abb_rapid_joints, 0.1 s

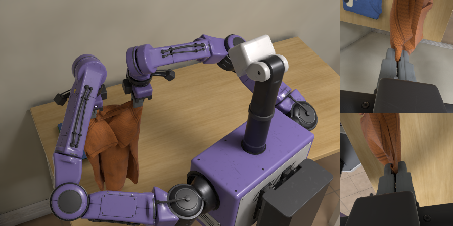R joints 120 -7 101 72 -24 -140 66, 416 113 452, 24 -9 -97, 90 -35 26, 7. L joints 107 58 112 105 -23 -141 -6, 469 248 452, 24 -9 -97, -90 35 -26, 7. Torso joints 789. Base. Camera -428 780 1466, 51 -49 -70, -67 -74 3
T_ROB_R: MoveAbsJ [120.4,-6.5,101.2,72.0,-23.9,-139.7,65.7], vmax, fine, tool0;
T_ROB_R: g_MoveTo 6.8;
T_ROB_L: MoveAbsJ [107.4,58.3,111.8,105.2,-23.3,-140.7,-5.6], vmax, fine, tool0;
T_ROB_L: g_MoveTo 6.6;
Set_torso [789.1];
Set_base [0.0,0.0,0.0];

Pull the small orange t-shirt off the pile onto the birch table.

T_ROB_R: MoveAbsJ [120.5,-5.6,101.1,73.2,-23.3,-139.7,65.8], vmax, fine, tool0;
T_ROB_R: g_MoveTo 7.3;
T_ROB_L: MoveAbsJ [107.9,58.1,111.4,105.5,-22.9,-140.6,-4.7], vmax, fine, tool0;
T_ROB_L: g_MoveTo 7.1;
